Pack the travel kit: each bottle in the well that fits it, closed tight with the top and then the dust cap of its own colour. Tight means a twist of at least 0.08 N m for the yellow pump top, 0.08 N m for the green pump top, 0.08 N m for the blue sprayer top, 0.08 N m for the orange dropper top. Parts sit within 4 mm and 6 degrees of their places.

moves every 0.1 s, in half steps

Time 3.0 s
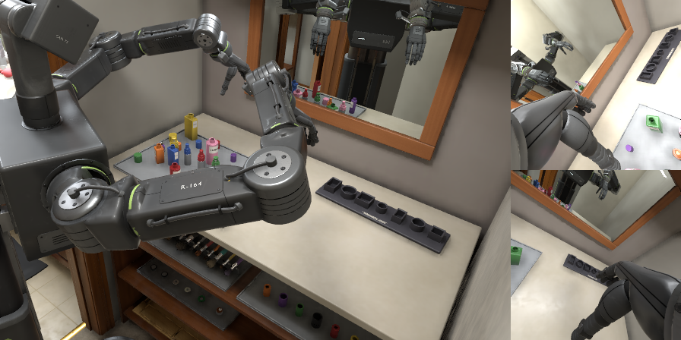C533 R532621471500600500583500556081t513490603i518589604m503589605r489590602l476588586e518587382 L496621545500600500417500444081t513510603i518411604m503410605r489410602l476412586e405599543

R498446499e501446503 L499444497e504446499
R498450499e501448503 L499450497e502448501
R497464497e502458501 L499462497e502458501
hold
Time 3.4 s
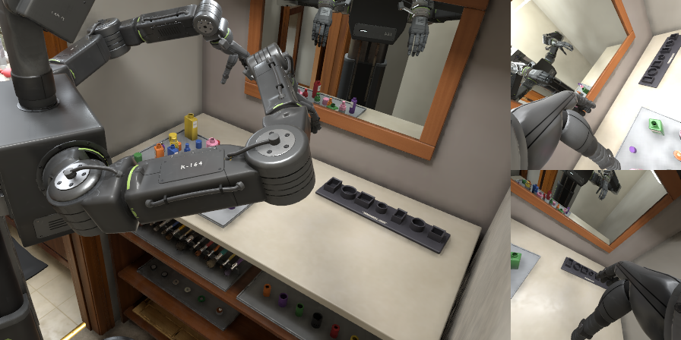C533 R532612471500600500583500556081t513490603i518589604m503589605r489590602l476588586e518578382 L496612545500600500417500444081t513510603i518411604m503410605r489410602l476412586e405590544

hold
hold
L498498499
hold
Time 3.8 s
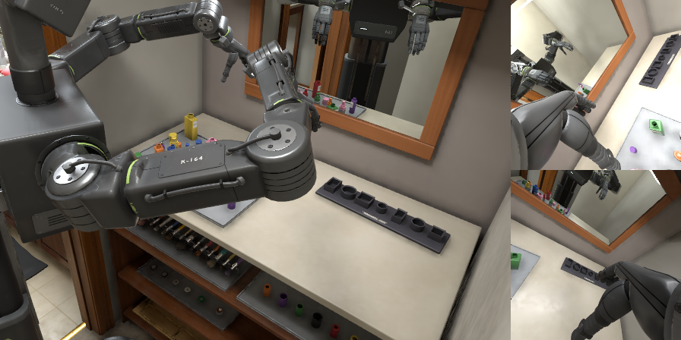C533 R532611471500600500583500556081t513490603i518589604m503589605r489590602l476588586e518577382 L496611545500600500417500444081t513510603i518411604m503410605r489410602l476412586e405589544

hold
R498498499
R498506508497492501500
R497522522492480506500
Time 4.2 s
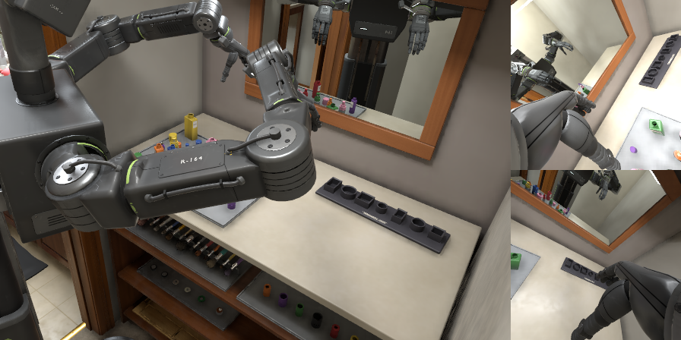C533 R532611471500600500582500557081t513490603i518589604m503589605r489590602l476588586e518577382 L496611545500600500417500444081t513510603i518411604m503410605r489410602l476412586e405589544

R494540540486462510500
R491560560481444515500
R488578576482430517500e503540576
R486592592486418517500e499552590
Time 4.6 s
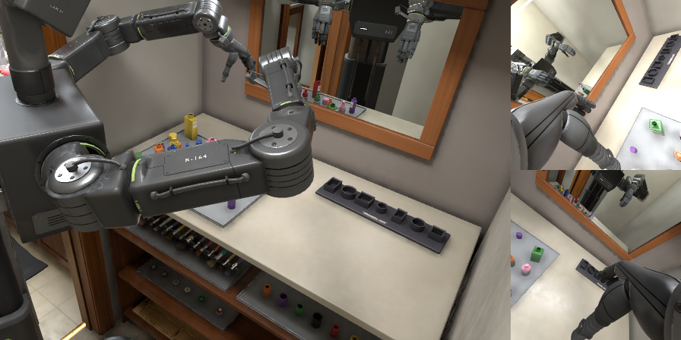C533 R531620479494599489564512576081t513490603i518589604m503589605r489590602l476588586e519582391 L496611545500600500417500444081t513510603i518411604m503410605r489410602l476412586e405589544

R483600601495410515500e493556596
R481606605507410511500e488566597
R481604605517414507500e482574591
R483600600523424501500e477576587
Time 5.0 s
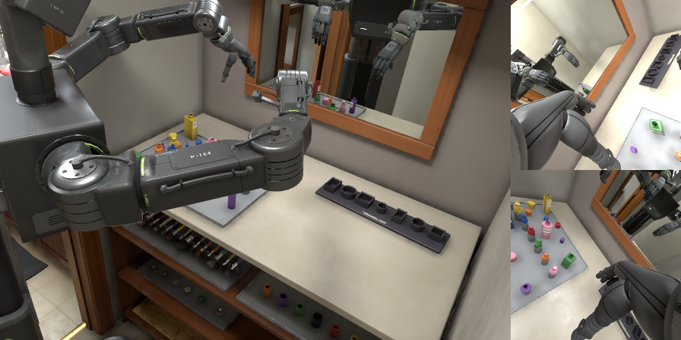C533 R528636496493599485519517597081t513490603i518589604m503590605r489590602l476588586e518591406 L496611546500600500417500444081t513510603i518411604m503410605r489410602l476412586e405589544

R487590588527436496500e475570578
R490578572525448493500e473558565
R493560554523464493500e478544550
R495538534517478493500
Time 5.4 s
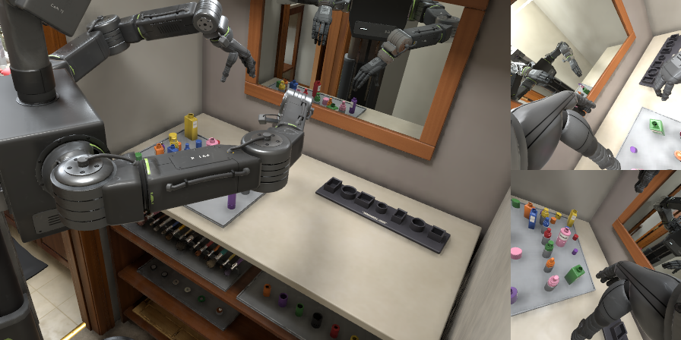C533 R527650510498600495487504599081t513490603i518589604m503590605r489590602l476588586e514601417 L496611546500600500417500444081t513510603i518411604m503410605r489410602l476412586e405589544

hold
hold
R499500497503498499500
hold
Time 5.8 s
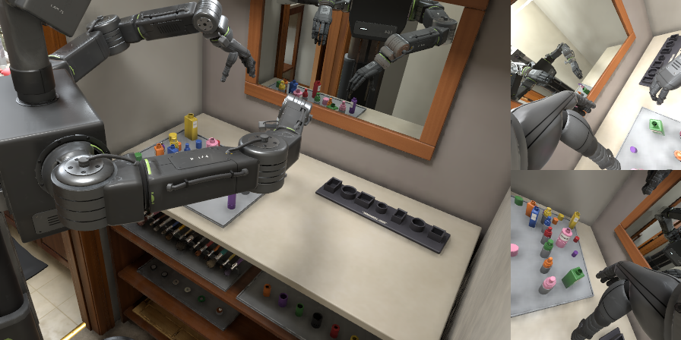C533 R527652512500600500482500598081t513490603i518589604m503590605r489590602l476588586e513602418 L496611546500600500417500444081t513510603i518411604m503410605r489410602l476412586e405589544

R499500497
hold
B498496500
B493486500
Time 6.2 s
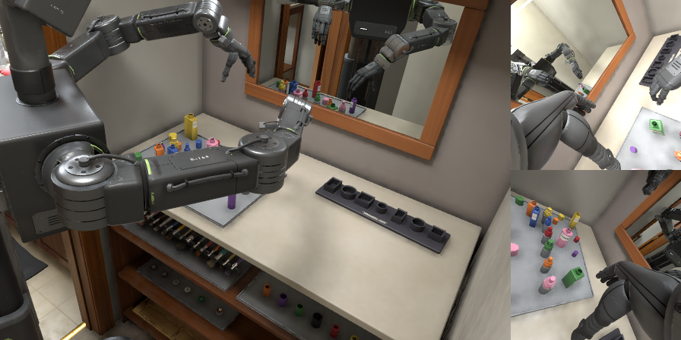C533 R527653512500600500482500598081t513490603i518589604m503590605r489590602l476588586e513603418 L496611546500600500417500444081t513510603i518411604m503410605r489410602l476412586e405589543

B487472501
B481459501
B477450501
B476447501
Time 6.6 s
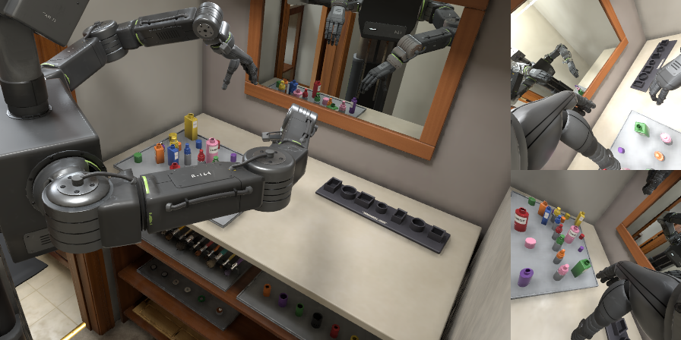C533 R529653496500600500482500598081t513490603i518589604m503590605r489590602l476588586e516602401 L499611529500600500417500444081t513510603i518411604m503410605r489410602l476412586e407588527

B478452501
B482462501
B488475501
hold
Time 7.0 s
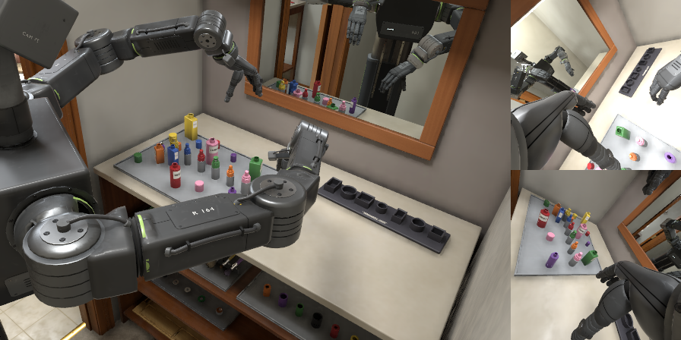C533 R532652478500600501481499598081t513490603i518589604m503590605r489590602l476588586e518603385 L502611510500600500418500443081t513510603i518411604m503410605r489410602l476412586e410589509

hold
hold
hold
hold
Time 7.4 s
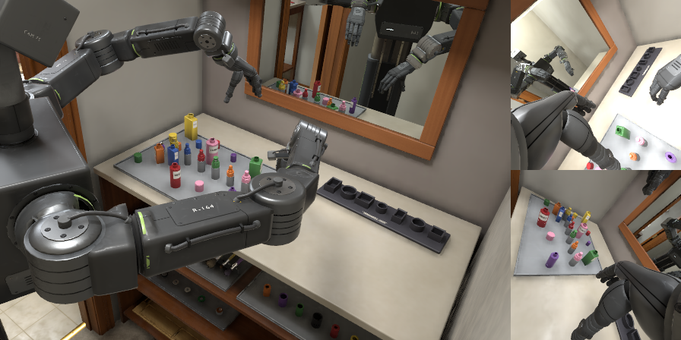C533 R532653479500600500481500598081t513490603i518589604m503590605r489590602l476588586e518603385 L501612512500600499418500443081t513510603i518411604m503410605r489410602l476412586e410589509

hold
hold
hold
hold
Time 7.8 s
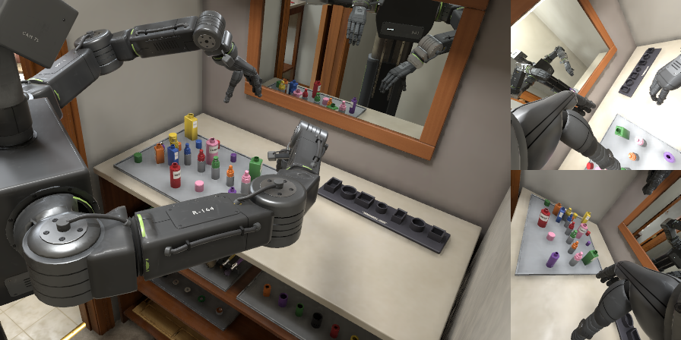C533 R532652478500600500481500598081t513490603i518589604m503590605r489590602l476588586e519603384 L501611511500600500418500443081t513510603i518411604m503410605r489410602l476412586e410589509

hold
L499498496
hold
hold
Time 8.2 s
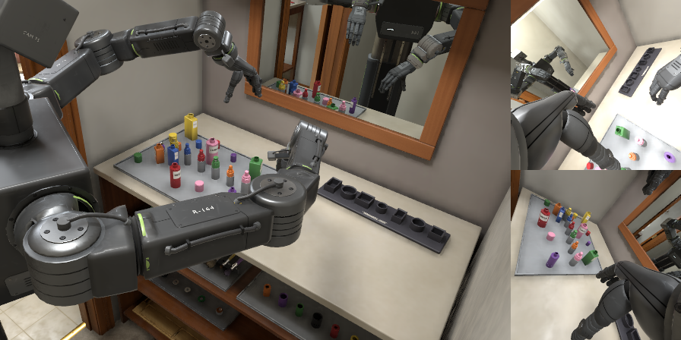C533 R532653479500600500481500598081t513490603i518589604m503590605r489590602l476588586e519603384 L501611511500600500418500443081t513510603i518411604m503410605r489410602l476412586e410589509

hold
L501508492498502499500
L503526478492506499500
L506552460482512498500
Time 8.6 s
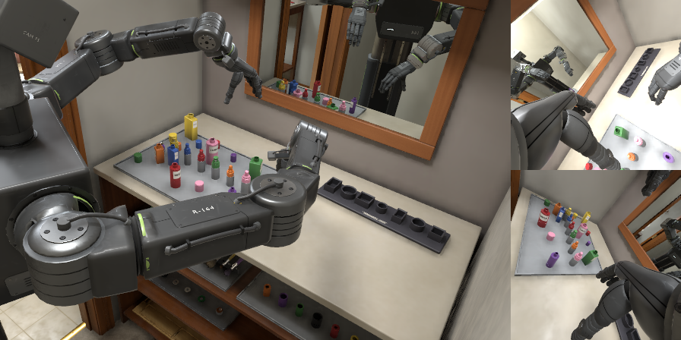C533 R532653479500600500481500598081t513490603i518589604m503590605r489590602l476588586e519603384 L502612510500600498417499444081t513510603i518411604m503410605r489410602l476412586e410589509

L509580438470520497500e503558505
L508602416459524496500e498576506
L502620394447528494500e491596503
L492628374437528493500e481604500
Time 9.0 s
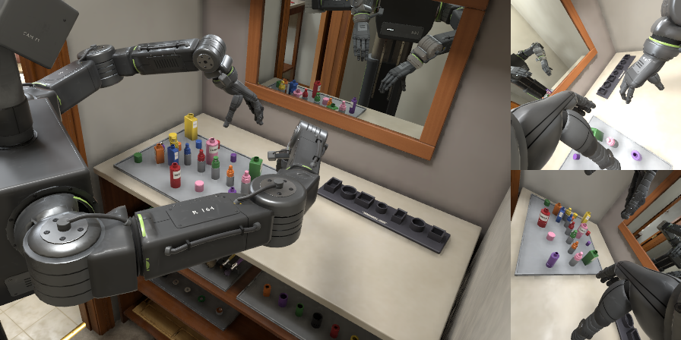C533 R532653479500600500481500598081t513490603i518589604m503590605r489590602l476588586e519603384 L503627498500598479411491456081t513510603i518411604m503410605r489410602l476412586e409600510

L480626357428526490500e470616495
L466616349420522487500e457624489
L454600347414514485500e445626481
L443582354410506486500e433624473
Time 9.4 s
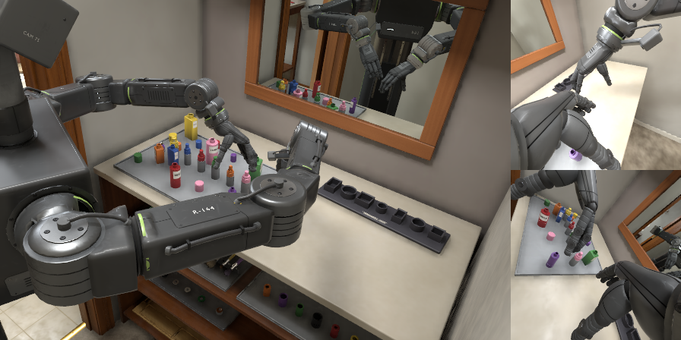C533 R532653479500600500481500598081t513490603i518589604m503590605r489590602l476588586e519603384 L499647474501581441405482474081t513510603i518411604m503410605r489410602l476412586e403619509

L435562366409498488500e423614465
L432544382411490489500e414602460
L433526399414484492500e411588457
L435516421422478494500e410574455
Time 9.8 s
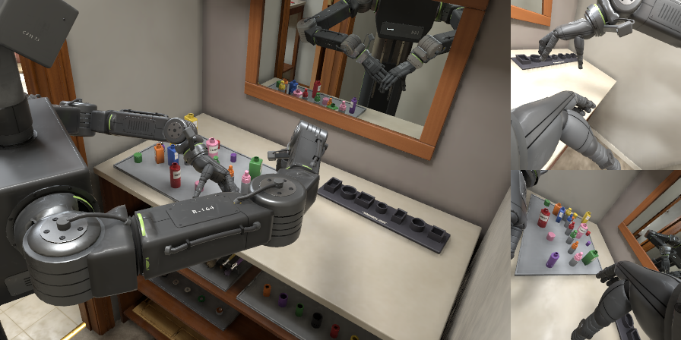C533 R532653479500600500481500598081t513490603i518589604m503590605r489590602l476588586e519603384 L489654453507543410405477481081t513510603i518411604m503410605r489410602l476412586e389635503

L440506439429476499500e414560454
L445502455439474500500e420546456
L453500468447476502500
L463500478457478503500
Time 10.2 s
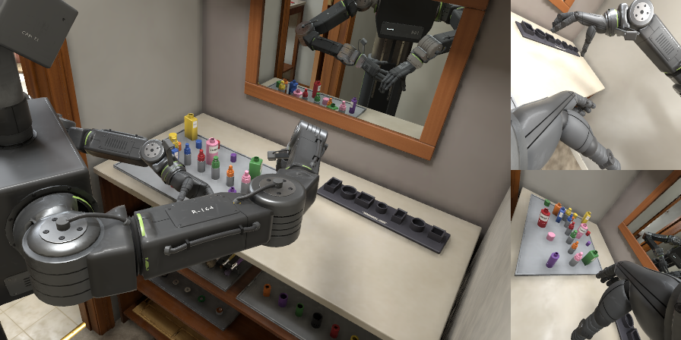C533 R532653479500600500481500598081t513490603i518589604m503590605r489590602l476588586e518603385 L480654445521509403407470478081t513510603i518411604m503410605r489410602l476412586e375643497

L471500485468484502500
L480500490480488502500
L489500494489494503500
hold
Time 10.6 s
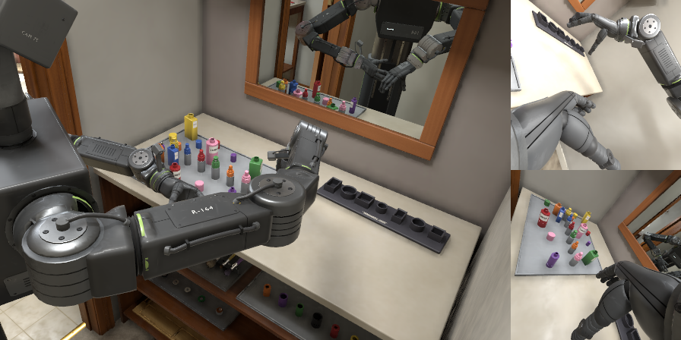C533 R532653479500600500481500598081t513490603i518589604m503590605r489590602l476588586e518603385 L476654443529495404410465475081t513510603i518411604m503410605r489410602l476412586e369645494

L499498497
hold
hold
hold
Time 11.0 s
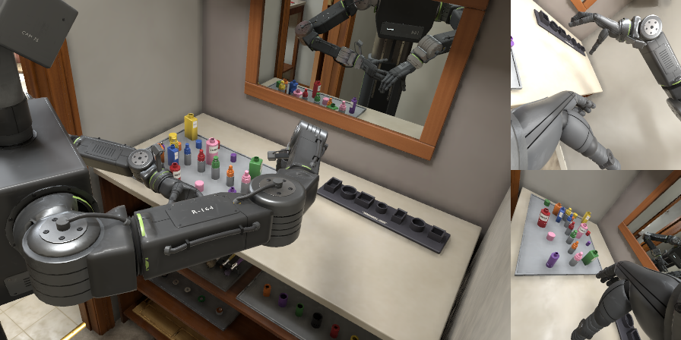C533 R532653479500600500481500598081t513490603i518589604m503590605r489590602l476588586e518603385 L476653443529494404410464475081t513510603i518411604m503410605r489410602l476412586e369645494

hold
L499498496
hold
L497498495
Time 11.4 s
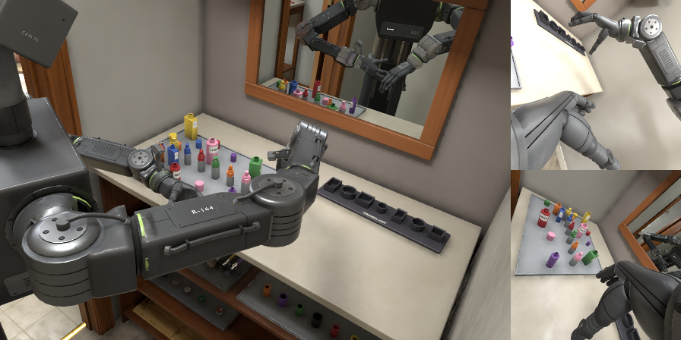C533 R532653479500600500481500598081t513490603i518589604m503590605r489590602l476588586e518603385 L476653443529494404410464475081t513510603i518411604m503410605r489410602l476412586e369645494

hold
hold
hold
hold
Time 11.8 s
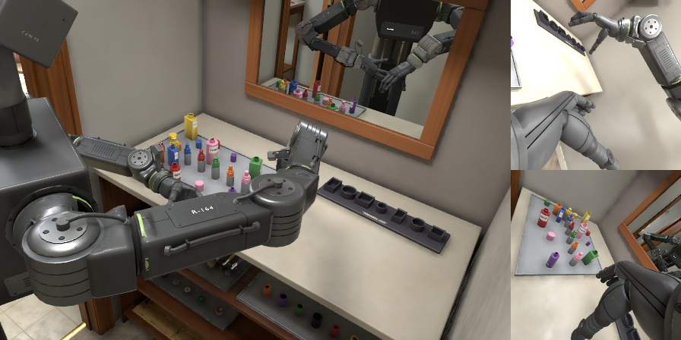C533 R532653479500600500481500598081t513490603i518589604m503590605r489590602l476588586e518603385 L476653443529494404410464475081t513510603i518411604m503410605r489410602l476412586e369645494

L501500496
L502510494495498503500e500518485
L501524492486496506500e495536469
L499544491475492513500e486556445
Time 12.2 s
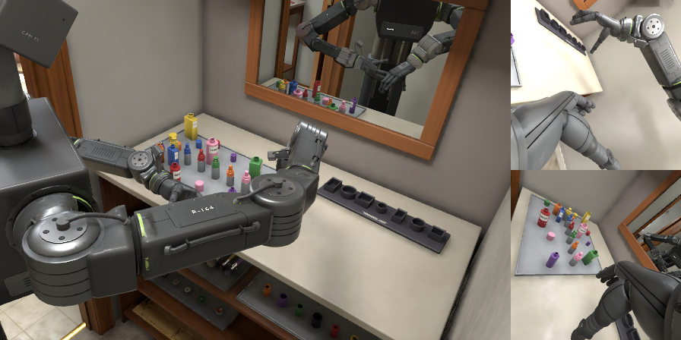C533 R532653479500600500481500598081t513490603i518589604m503590605r489590602l476588586e518603385 L476655442529492405411463476081t513510603i518411604m503410605r489410602l476412586e369647492

L493566489464488520500e477570419
L485590489454482527500e465578392
L470616488445476535500e451578363
L447640487438468543500e436568337
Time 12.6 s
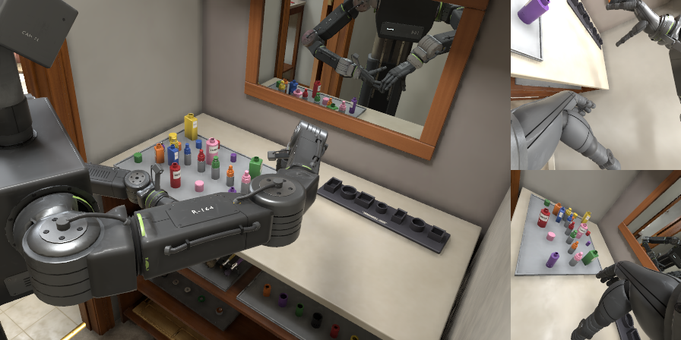C533 R532653479500600500481500598081t513490603i518589604m503590605r489590602l476588586e518603385 L475665442537478410417449478081t513510603i518411604m503410605r489410602l476412586e364659477

L421660485434462550500e425550315
L388676477430458555500e417524299
L356680465431456560500e416494295
L329674450432454562500e422466301
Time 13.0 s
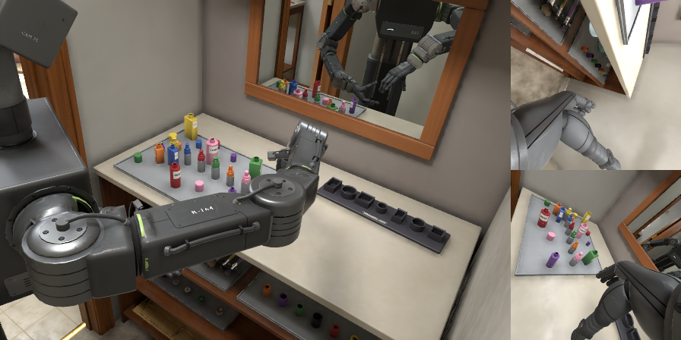C533 R532653479500600500481500598081t513490603i518589604m503590605r489590602l476588586e518603385 L463690440562461432439422488081t513510603i518411604m503410605r489410602l476412586e350664446

L314654439436456562500e432446317
L314628431445460556500e446436340
L331596432453466548500e459434372
L364566440465474537500e473444406
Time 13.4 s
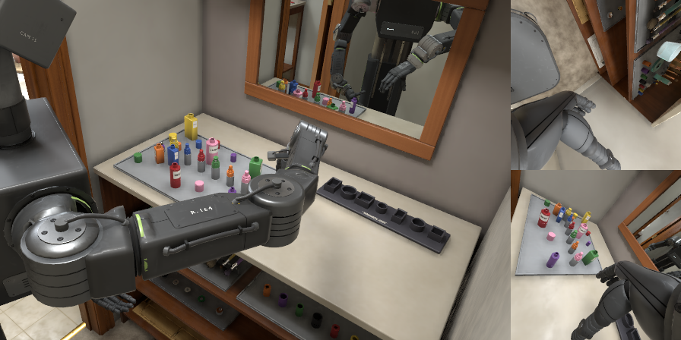C533 R532652478500600500481500598081t513490603i518589604m503590605r489590602l476588586e518603385 L432717431589470466472405510081t513510603i518411604m503410605r489410602l476412586e340655418

L408538458478482524500e483460440
L451518476489490513500e493478468
Le497492489
hold
